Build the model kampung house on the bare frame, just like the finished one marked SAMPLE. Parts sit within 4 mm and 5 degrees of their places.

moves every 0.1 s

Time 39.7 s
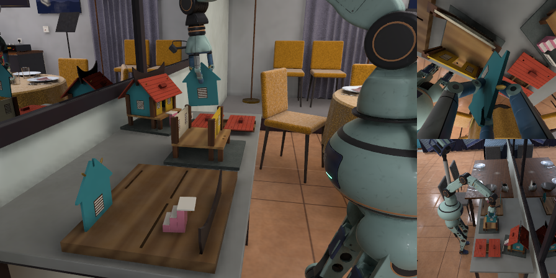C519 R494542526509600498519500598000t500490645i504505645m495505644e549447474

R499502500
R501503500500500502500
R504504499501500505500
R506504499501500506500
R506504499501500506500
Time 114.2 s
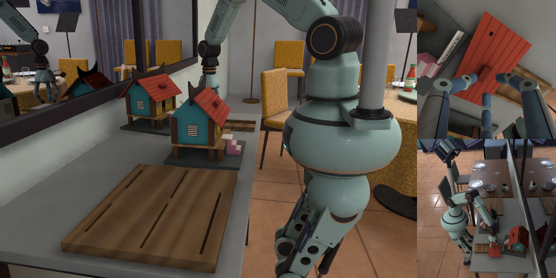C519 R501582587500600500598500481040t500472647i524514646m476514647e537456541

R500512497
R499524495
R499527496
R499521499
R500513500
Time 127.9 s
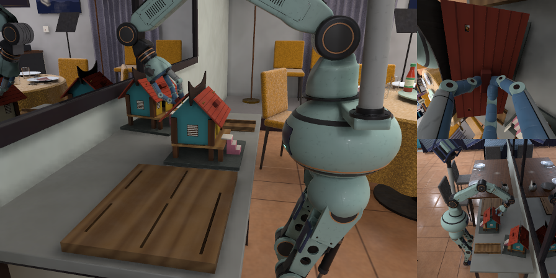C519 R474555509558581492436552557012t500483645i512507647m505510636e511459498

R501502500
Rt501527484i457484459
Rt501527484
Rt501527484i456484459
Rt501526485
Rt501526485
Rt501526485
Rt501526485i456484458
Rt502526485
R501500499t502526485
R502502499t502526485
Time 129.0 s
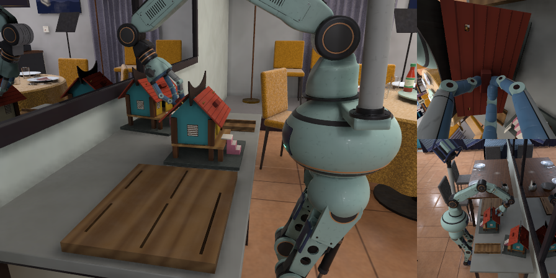C519 R475555508558581492436552557012t500483645i512507647m505510636e511459498

R503503499t502526485
R503503500t502526485
R503503500t502525486i456485458
Rt502525486
R501502499t502525486
Rt502525486i456484457
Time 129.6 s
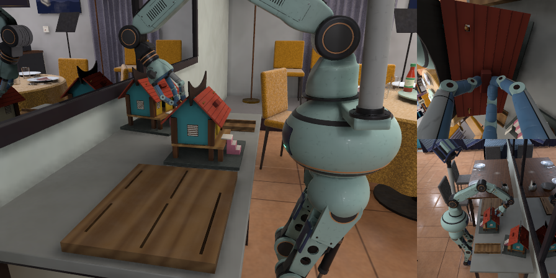C519 R476557508558581492436552557012t500483645i512507647m505510636e511459498

R500500500t502525486
Rt502525486
Rt502524486
Rt502524487
Rt502524487i455485457
Rt502524487
Rt502524487
R501500500t502524487
R501501500t502524487i455485456
R501501500t502523487
Rt502523487
Rt502523488
Rt502523488
Rt502523488
Rt502523488
R500500500500500500500t502523487i455485455
Rt502523487
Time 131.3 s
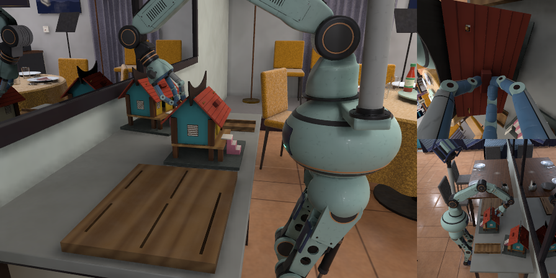C519 R476556508558581491436552556012t500483645i511508647m505510636e511459498

Rt502522487
Rt502522488
Rt502518491i459486464m513485488
Rt501507497i483493490m505493496
R501501500t500499500i501500500m499500500
Rt500497500i502501500m497501501
Rt500495500i503502500m496502501
Rt500488500i513507498m485506505
Rt500486501m479506508
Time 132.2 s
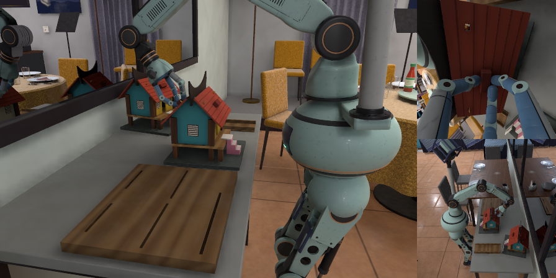C519 R476557508558581491436552557021t500478645i517511648m500513637e511459498

Rt500486502i508504499m475507509
Rt500489502i502501500m476505508
Rt500495502m480497505
Rt500501501i493496498m503491499
Rt500512497i482489492m522484491
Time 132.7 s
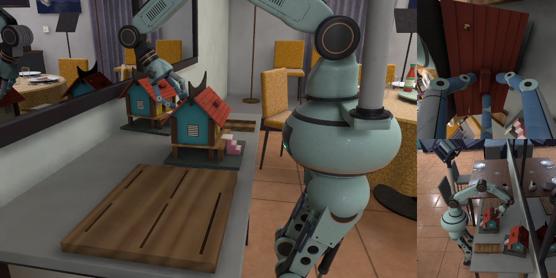C519 R476556508558581491436552557045t500471645i525514647m471517648e511459498

Rt500521492i472484484m534481482
Ri478487487m526486485
Rt500505498i492494495m514493493
Rt500500501i500496500m507498498
Rt500497501i504498501m503500499
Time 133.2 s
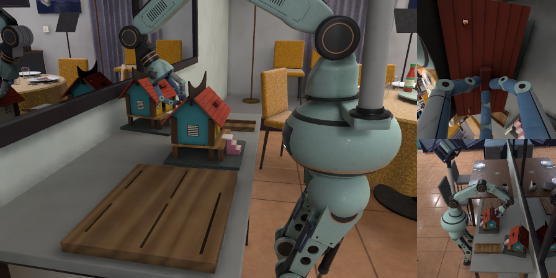C519 R476557509558581492436552557017t500481643i511509642m485507643e511459499

Rt500497501i504499501m502500499
R500500499t500499500i500499500m501500499
R500499500t500501499i498500499m500500499
R499499501t500499499i500501499m499501500
R499499502t500497500i502502499m497502500
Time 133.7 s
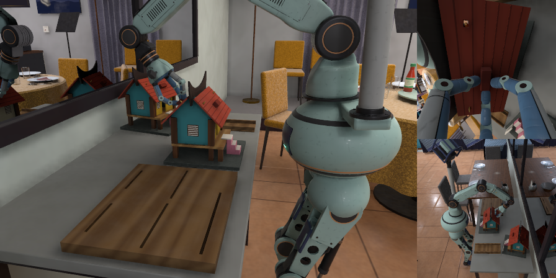C519 R476557509558581492436552557021t500479643i513510642m483508644e511459499

R499498502t500486503i517509503m485509502
R498498502t500486503i518509504m485509502
R497497502t500489502i515507503m488508502
R497497501t500495501i508503502
Rt500497501
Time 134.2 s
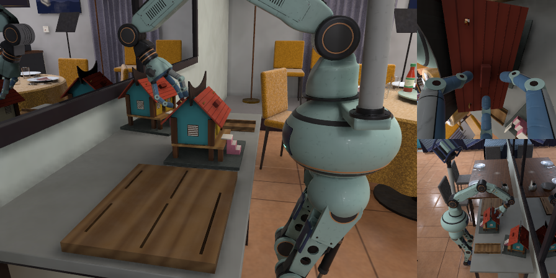C519 R475555510558581491436552557058t500463646i531519646m468518646e511459499

R499499500
Ri501500500
hold
R500499500
R495493501
R489485502500500502500
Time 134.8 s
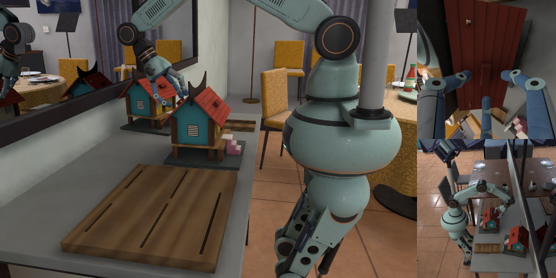C519 R474554510558581492436552557060t500462647i533519646m467519646e511459499

R489474502501500508500
R492465502502500515500
R497461501503500518500
R500463500503500517500
R501472500502500512500
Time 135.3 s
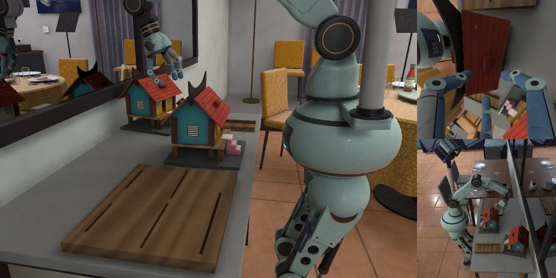C519 R470537511536593495425532558061t500462647i533519646m467519646e523442497

R501482500501500506500
R500492500
hold
R500500500500500500500
hold
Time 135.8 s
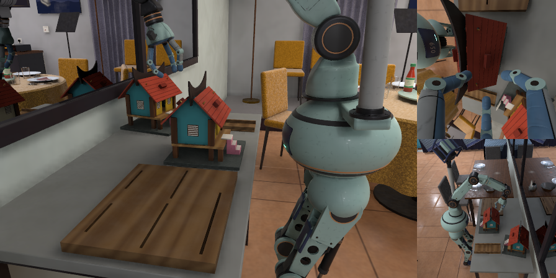C519 R470532511531595496424528558061t500462647i533519646m467519646e528437496

hold
hold
hold
hold
hold
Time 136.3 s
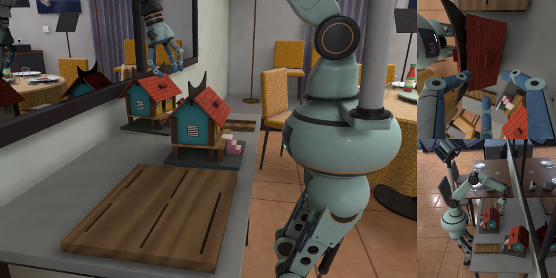C519 R470532511531595496424528559061t500462647i533519646m467519646e528437496

hold
hold
hold
hold
hold
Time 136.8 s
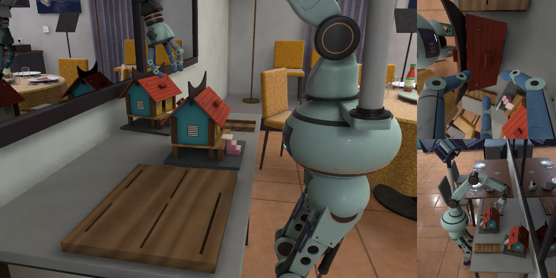C519 R470532511531595496424528559061t500462647i533519646m467519646e528437496

done
